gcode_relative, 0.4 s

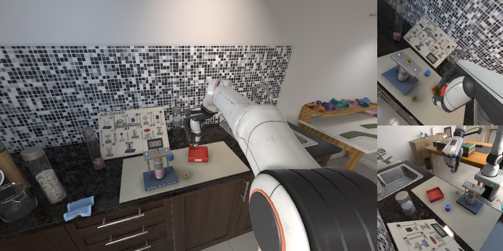R 621 -23 220, -1 0 -100, 96 27 0, 11, tips 22 44 176, 22 89 178, 9 64 89, -14 61 79, -31 60 72. Camera 30 135 618, 86 -20 -46, -23 -97 0

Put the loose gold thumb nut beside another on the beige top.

G91 G1 X-2.2 Y-9.0 Z-77.6 A-0.1 B-0.2 C-6.6 S0.0
